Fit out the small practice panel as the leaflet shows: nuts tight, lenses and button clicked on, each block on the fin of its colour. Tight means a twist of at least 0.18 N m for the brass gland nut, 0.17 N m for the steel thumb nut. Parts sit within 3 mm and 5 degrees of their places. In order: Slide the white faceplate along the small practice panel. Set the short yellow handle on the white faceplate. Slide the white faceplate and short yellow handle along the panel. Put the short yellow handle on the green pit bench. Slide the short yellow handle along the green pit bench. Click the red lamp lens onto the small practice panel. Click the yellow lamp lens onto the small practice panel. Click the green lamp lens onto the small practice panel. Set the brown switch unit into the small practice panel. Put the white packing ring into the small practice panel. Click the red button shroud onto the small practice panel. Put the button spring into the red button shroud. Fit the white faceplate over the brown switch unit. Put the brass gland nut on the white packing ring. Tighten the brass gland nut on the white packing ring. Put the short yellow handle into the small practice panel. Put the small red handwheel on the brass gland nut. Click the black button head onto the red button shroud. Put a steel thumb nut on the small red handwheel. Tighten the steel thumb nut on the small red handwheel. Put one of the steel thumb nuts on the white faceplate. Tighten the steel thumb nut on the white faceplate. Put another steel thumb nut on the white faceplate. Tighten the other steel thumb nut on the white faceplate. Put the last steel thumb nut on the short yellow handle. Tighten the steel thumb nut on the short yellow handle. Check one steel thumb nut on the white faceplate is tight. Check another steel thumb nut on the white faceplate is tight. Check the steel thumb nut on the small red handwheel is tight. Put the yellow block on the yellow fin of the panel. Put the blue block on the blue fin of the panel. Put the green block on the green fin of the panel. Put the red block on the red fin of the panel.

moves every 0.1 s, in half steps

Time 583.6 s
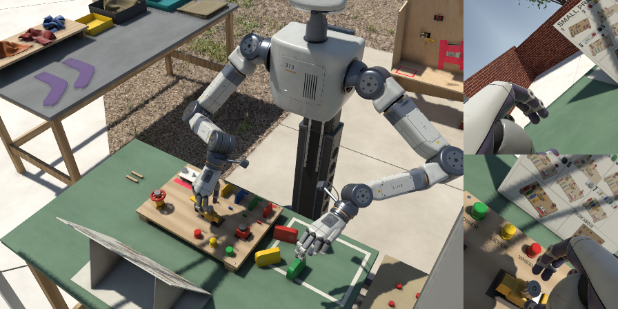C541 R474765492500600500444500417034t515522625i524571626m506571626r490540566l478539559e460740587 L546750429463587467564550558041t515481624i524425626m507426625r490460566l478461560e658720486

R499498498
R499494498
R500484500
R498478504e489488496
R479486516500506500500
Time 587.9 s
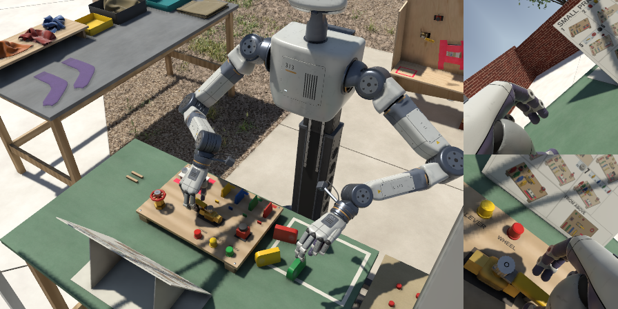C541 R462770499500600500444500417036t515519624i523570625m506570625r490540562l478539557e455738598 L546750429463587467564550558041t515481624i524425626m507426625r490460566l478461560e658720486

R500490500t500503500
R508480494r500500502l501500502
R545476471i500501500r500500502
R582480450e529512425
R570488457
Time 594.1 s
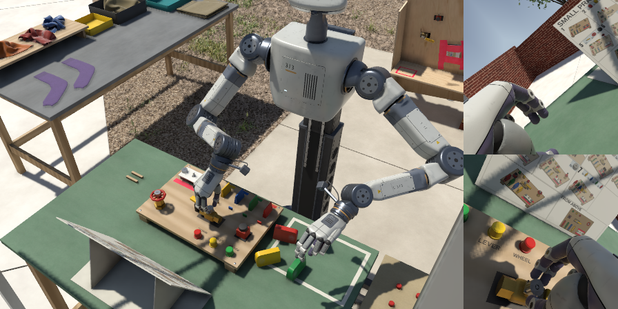C541 R474767492500600500427500431018t515530624i524563625m507562626r491540566l479539559e463742584 L546750429463587467564550558041t515481624i524425626m507426625r490460566l478461560e658720486

Rt500501500i500496500
Rt500505499i499498500m500496499
Rt501517494i498492497m499490496r500500497l500500498
Rt502519494i498491497m499490496
R500502500500476500500t502521493i498490496m499489496l501500497
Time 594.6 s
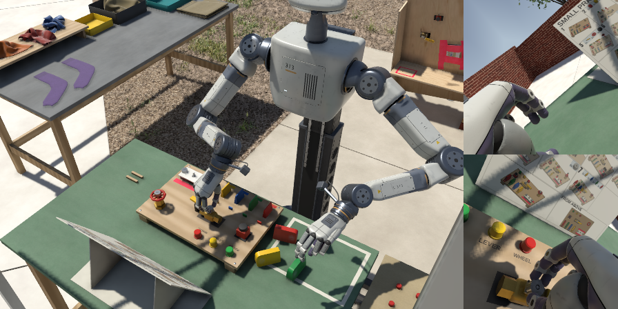C541 R474767491500600500428500431014t515532624i523561625m506562625r491540564l479539558e463742584 L546750429463587467564550558041t515481624i524425626m507426625r490460566l478461560e658720486

R498502501500432500500t502521492i498489496m500489495r499500497e454470542
R497502502500396500500t502523491m500489495l501500498
R500500503500382500500t500526489i499487495m500489495r500500497l500500498
R501500502499386498500t499528488i498483494m499489495r500500497l500500498
R504500499499388498500t497528488i497480493m500489495l500500498e452440509
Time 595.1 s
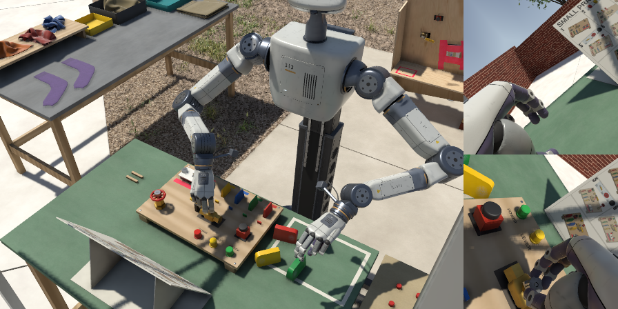C541 R473768492500600500507500400010t523536623i524563626m505557624r490540560l479540554e450732594 L545750429463587467565550558041t515481624i524425626m507426625r490460566l478461560e658720486

R504498499499406498500t494526488i497480492r500501497l500501498
R504498499499444498500t492526488l500501498
R506498501500478497500
Ri496483493r500501499l500501498
hold
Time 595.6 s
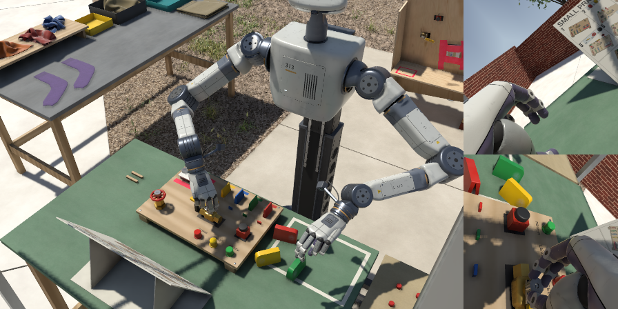C541 R473767492500600500540499408011t515534623i526561625m506560625r490541557l478541551e446726593 L546750429463587467564550558041t515481624i524425626m507426625r490460566l478461560e658720486

Rt499525489i496486494
Rt500512496i498494498m500494498l500500501
R503498500t500499500i500501500m500501500r500499500
R503490500t500497500i500502500m500503500
R501482502t500495500i501504500m500504500
R490482507500520500500t500490500i500510500m500509500r500500502l501499502
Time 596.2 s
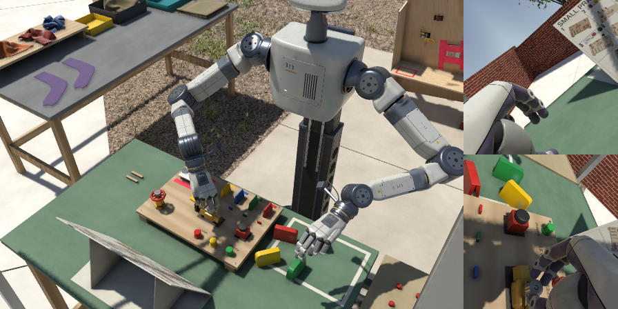C541 R473766492501600500540500408017t515531623i526563625m506563625r490541557l478541552e446725592 L546750429463587467564550558041t515481624i524425626m507426625r490460566l478461560e658720486

R478492517500546500500i499508500r500501505l501499504
R470500523500564500500t500494501i498505500r500499506l500500504
R467500523500570500500m501502500r500499503l500500503
R466500521501572502500r499500502
R466500521501572502500r500500502l500500502
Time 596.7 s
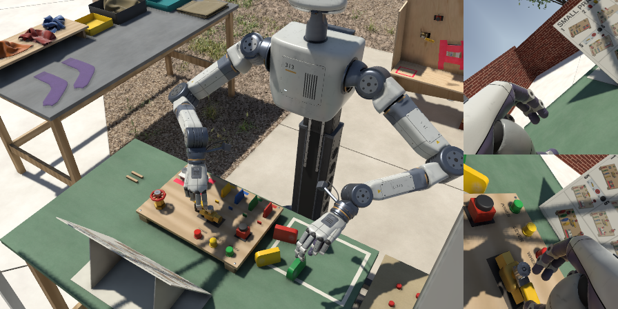C541 R466765497500600500492500400034t515522624i524571625m506571625r490540563l478540557e446728600 L546750429463587467564550558041t515481624i524425626m507426625r490460566l478461560e658720486

R467502523500572500500r500500502
R467502523500570500500r500500502l500500501
R473510521500560500500r500500502l500499501e513518498
R480520513501542502500
R490526507501522502500
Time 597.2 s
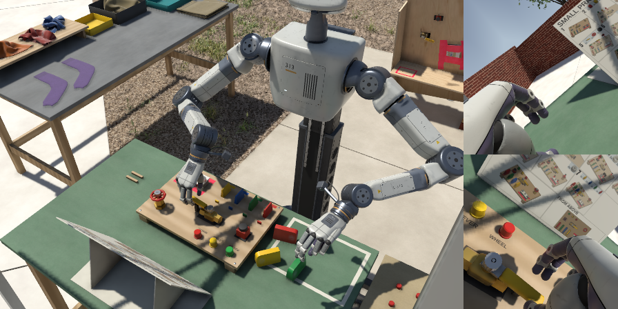C541 R459766502500600499442500418034t515522624i524571625m507572625r490540566l478540559e450732601 L546750429463587467564550558041t515481624i524425626m507426625r490460566l478461560e658720486

R497524500l501499501
R499516498
R496508495
R492502493
R492500493
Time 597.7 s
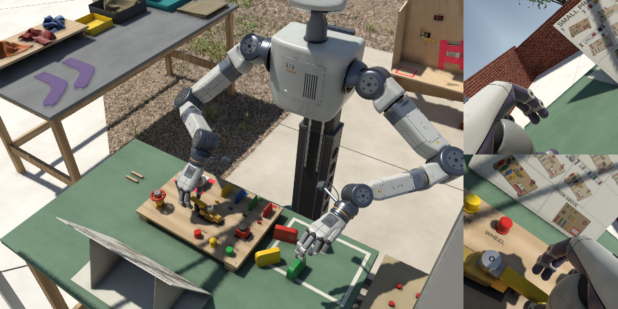C541 R458770501500600500440500420035t515522625i524571625m507572625r490540566l479539560e451734600 L546750429463587467564550558041t515481624i524425626m507426625r490460566l478461560e658720486

R492498493
R492498493
hold
hold
hold
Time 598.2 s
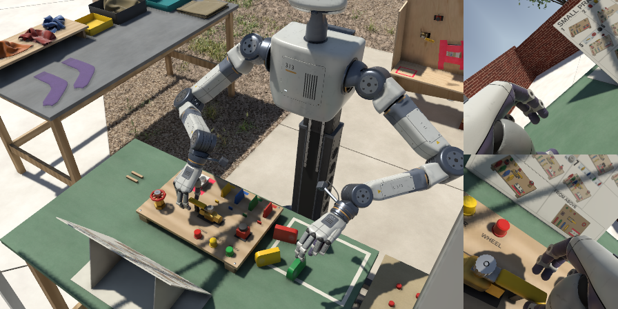C541 R457770500500600500440500420035t515522625i524571625m507572625r490540566l479539560e450733600 L546750429463587467564550558041t515481624i524425626m507426625r490460566l478461560e658720486

hold
R501500502
R502500503
R502490503
R504480502500498500500
R515476494500480500500
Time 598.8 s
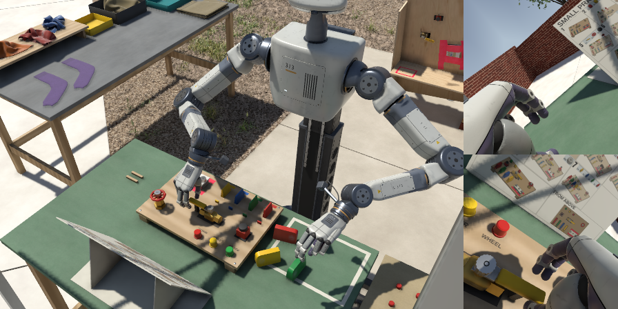C541 R457768500500600500440500420034t515522625i524571625m507572625r490540566l479539560e450733600 L546750429463587467564550558041t515481624i524425626m507426625r490460566l478461560e658720486

R529480485500458500500
R539486478500440500500
R543492475500432500500
R546496475500428500500
R546500475499428498500
